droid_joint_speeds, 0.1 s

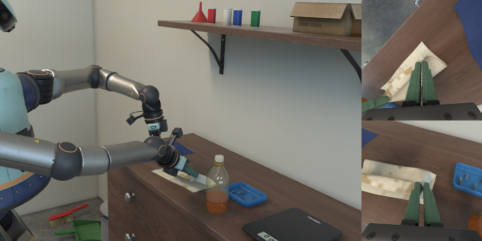R joints 71 -19 -85 42 -111 30 0, 549 283 53, 39 71 -59, 88 -48 0, 7. L joints 82 79 -88 112 -101 77 -138, 420 387 53, 20 3 -98, -14 99 0, 2. Torso joints 304. Camera 727 -935 581, -17 95 -28, 98 19 3

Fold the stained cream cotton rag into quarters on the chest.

[-0.03, -0.02, -0.01, -0.04, 0.01, -0.03, -0.04, 0.91, -0.03, -0.04, -0.02, 0.00, -0.04, -0.03, 0.04, 0.94, 0.000]
